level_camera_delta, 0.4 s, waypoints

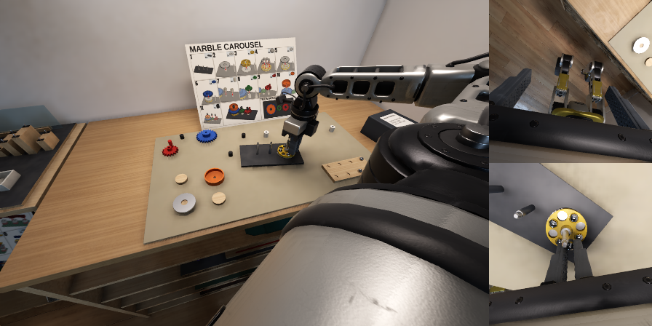R 156 379 431, 0 100 0, 65 0 76, 11. L -288 113 20, 0 100 0, 70 0 72, 110. Base. Head -46 46. Camera 1227, 0 72 70, 100 0 0

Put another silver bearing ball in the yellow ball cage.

R500500500500500500515 L500500500 B500500500
